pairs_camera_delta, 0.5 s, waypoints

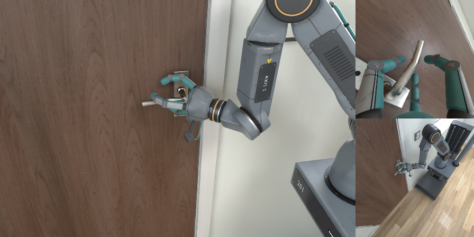R -44 -68 965, -88 -29 37, -11 -63 -77, 47, tips 0 -32 147, 27 16 146, -27 16 146. Camera 1532, 1 -82 -57

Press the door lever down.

position x=+0 y=+0 z=+0 grip=-42 thumb thumb_x=+0 thumb_y=+22 thumb_z=+0 index index_x=-20 index_y=-11 index_z=+0 middle middle_x=+19 middle_y=-11 middle_z=+0
